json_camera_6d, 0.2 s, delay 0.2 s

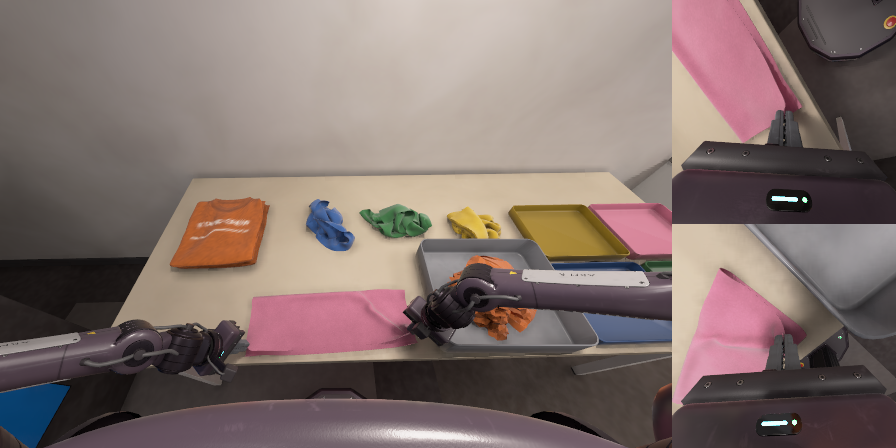R 215 292 670, -14 57 81, 71 63 -32, 2. L -250 326 645, 25 41 88, -58 79 -21, 1. Base. Head 0 50. Camera 755, 0 -64 -77
{"right": {"position": [0.215, 0.292, 0.670], "rotation": [0.694, -0.530, 0.488, 0.707, 0.630, -0.321], "gripper": 0.002}, "left": {"position": [-0.250, 0.326, 0.645], "rotation": [0.779, 0.452, -0.435, -0.575, 0.792, -0.206], "gripper": 0.001}, "base": [0.000, 0.000, 0.000], "head": [0.000, 0.874]}

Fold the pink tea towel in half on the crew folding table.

{"right": {"position": [0.215, 0.309, 0.676], "rotation": [0.663, -0.574, 0.481, 0.742, 0.592, -0.315], "gripper": 0.000}, "left": {"position": [-0.249, 0.344, 0.650], "rotation": [0.757, 0.500, -0.420, -0.613, 0.766, -0.194], "gripper": 0.000}, "base": [0.000, 0.000, 0.000], "head": [0.000, 0.875]}
